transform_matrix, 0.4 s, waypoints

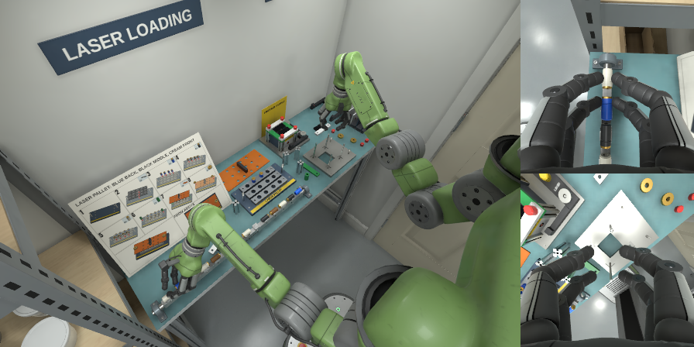R 595 -357 165, 4 -4 -100, -66 -75 0, 30, tips 19 -23 146, 18 23 146, -18 23 146, -18 -23 146. L 486 420 68, -3 61 -79, 100 5 0, 8, tips 18 12 147, 18 -12 147, -18 -14 147, -18 14 147. Base. Camera 151 381 874, 48 -40 -78, -64 -77 0
right matrix: 0.748 -0.663 0.041 0.595 -0.661 -0.749 -0.038 -0.357 0.056 0.001 -0.998 0.165; gripper: 0.030; thumb: 0.019 -0.023 0.146; index: 0.018 0.023 0.146; middle: -0.018 0.023 0.146; ring: -0.018 -0.023 0.146
left matrix: -0.035 0.999 -0.030 0.486 0.791 0.046 0.610 0.420 0.611 -0.002 -0.792 0.068; gripper: 0.008; thumb: 0.018 0.012 0.147; index: 0.018 -0.012 0.147; middle: -0.018 -0.014 0.147; ring: -0.018 0.014 0.147
base: 0.000 0.000 0.000

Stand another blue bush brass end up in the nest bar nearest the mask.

right matrix: 0.748 -0.663 0.041 0.594 -0.661 -0.749 -0.037 -0.357 0.055 0.001 -0.998 0.165; index: 0.018 0.022 0.147; middle: -0.018 0.023 0.147; ring: -0.018 -0.023 0.147
left matrix: -0.034 0.999 0.001 0.487 0.801 0.026 0.598 0.354 0.598 0.021 -0.801 0.084; thumb: 0.018 0.011 0.146; middle: -0.018 -0.008 0.145; ring: -0.018 0.008 0.146
